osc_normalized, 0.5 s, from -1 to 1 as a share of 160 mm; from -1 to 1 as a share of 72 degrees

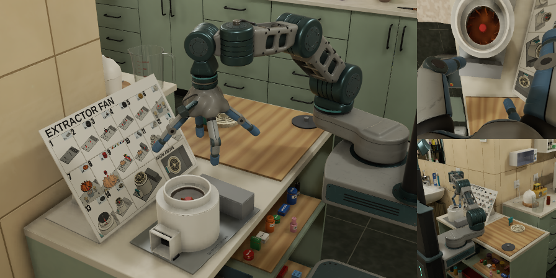R 396 357 193, 0 -3 -100, 72 -69 2, 115, tips 0 -65 157, 124 0 138, 0 69 158, -124 0 138. Base. Camera -175 1287 797, 46 -75 -47, -86 -51 -1

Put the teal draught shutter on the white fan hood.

[0.062, -0.555, 0.047, -0.027, -0.002, 0.100, 0.03, 0.000, 0.073, 0.001, 0.000, 0.000, 0.000, 0.000, -0.105, 0.001, 0.000, 0.000, 0.000, 0.000, 0.000, 0.000]
